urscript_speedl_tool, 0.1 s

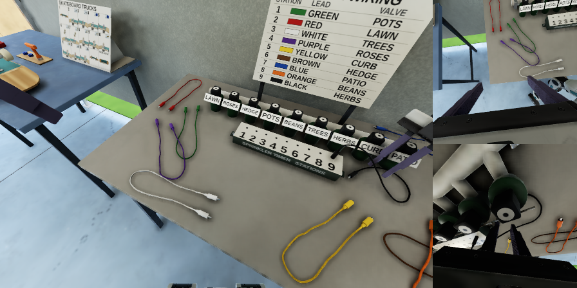R 482 443 280, -47 86 -22, 43 0 -90, 31. L -367 216 281, 15 94 31, 90 0 -44, 128. Base. Head 0 50. Camera 494, 0 76 64, 100 0 0

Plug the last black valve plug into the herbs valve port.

speedl(in_tool([-0.021, -0.031, 0.001, 0.00, 0.00, 0.00]), a=5) # right
rq_move(193) # right
speedl(in_tool([0.000, 0.000, 0.000, 0.00, 0.00, 0.00]), a=5) # left
rq_move(0) # left
set_base([0.000, 0.000, 0.00])
set_head([0.00, 0.00])
